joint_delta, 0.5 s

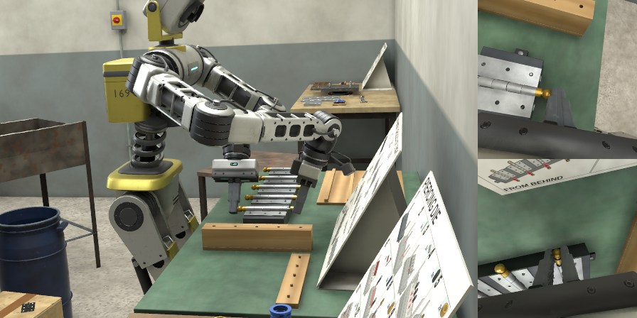R joints 66 48 -79 89 87 -97 -137, 408 -255 46, -33 1 -94, -3 -100 0, 13. L joints 58 -11 -93 91 -127 62 11, 249 -249 40, -1 -52 -85, -100 3 0, 0. Torso joints 432. Base. Camera 541 -1776 511, -17 96 -22, 99 16 -5

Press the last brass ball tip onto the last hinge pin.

R497506501514500501508487 L500500500499500500499500 B500500500
